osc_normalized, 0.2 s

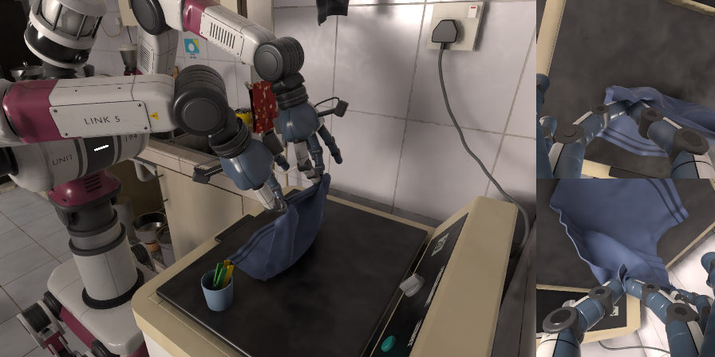R 686 62 155, 15 51 -84, -65 69 31, 0, tips 0 -11 145, 23 77 145, 0 6 148, -23 78 145. L 690 191 151, 33 7 -94, 21 -98 0, 0, tips 0 12 146, 23 -78 145, 0 -6 147, -23 -78 145. Camera 988 -352 459, -55 70 -46, 80 60 -3

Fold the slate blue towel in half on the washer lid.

[0.084, 0.003, -0.054, 0.012, -0.018, 0.000, 1.00, 0.000, 0.000, 0.000, 0.000, 0.000, 0.000, 0.000, 0.000, 0.000, 0.000, 0.000, 0.000, 0.084, 0.004, -0.052, 0.009, -0.012, 0.000, 1.00, 0.000, 0.000, 0.000, 0.000, 0.000, 0.000, 0.000, 0.000, 0.000, 0.000, 0.000, 0.000]
